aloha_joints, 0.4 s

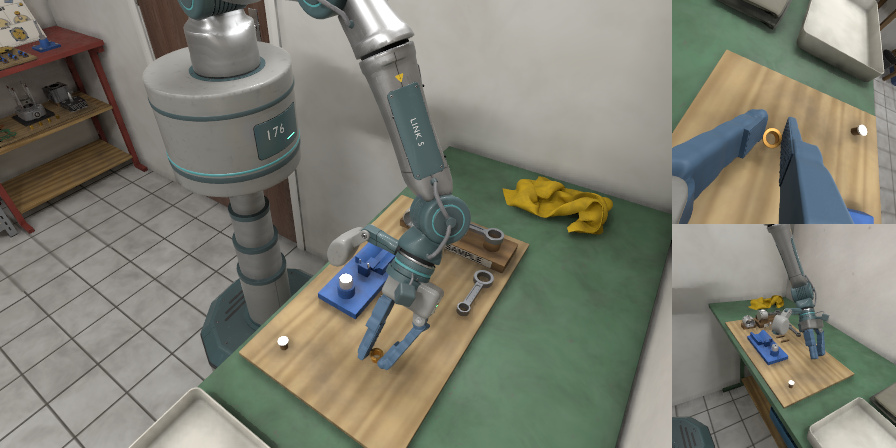R joints 16 75 75 -63 46 -55, 603 -331 55, -12 -64 -76, -99 3 14, 21. Torso joints 360. Camera 802 -681 675, -44 62 -65, 83 55 -4
[0.280, 1.312, 1.303, -1.097, 0.811, -0.968, 0.23, 0.360]

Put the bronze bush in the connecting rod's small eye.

[0.151, 1.305, 1.192, -0.781, 0.886, -1.179, 0.00, 0.360]
